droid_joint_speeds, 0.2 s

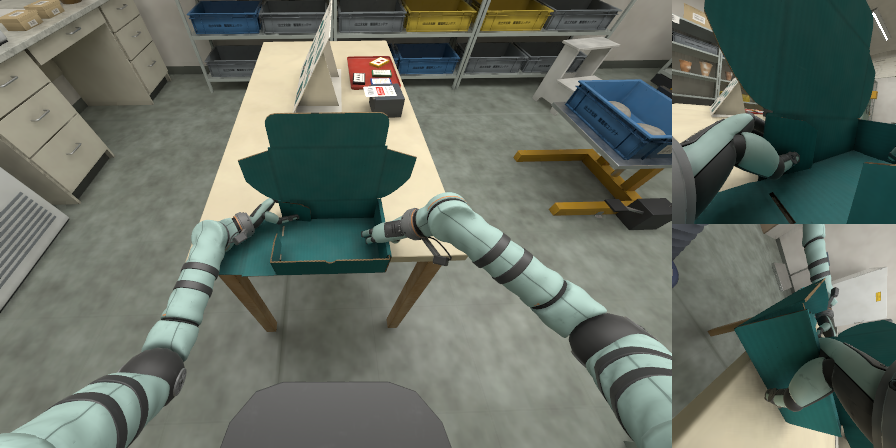R joints 36 40 -34 104 81 -69 -37, 497 -107 800, 42 1 -91, -3 100 0, 24, tips 13 21 105, 18 58 105, 3 58 105. L joints 28 13 1 72 110 -61 -13, 569 106 807, 4 -90 -44, -91 15 -39, 1, tips 18 -35 102, 18 -51 105, 4 -46 103. Torso joints 220. Base. Head 0 45. Camera 152 0 1334, 59 0 -81, 0 -100 0

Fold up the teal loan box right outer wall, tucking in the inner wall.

[0.00, 0.00, 0.00, 0.00, 0.00, 0.00, 0.00, 0.64, 0.000, 0.000, 0.000, 0.000, 0.000, 0.000, 0.000, 0.000, 0.000, 0.00, 0.00, 0.00, 0.00, 0.00, 0.00, 0.00, 1.00, -0.005, 0.027, 0.029, 0.001, -0.018, 0.014, -0.003, -0.014, 0.009, 0.000, 0.000, 0.000, 0.00, 0.00, 0.00]
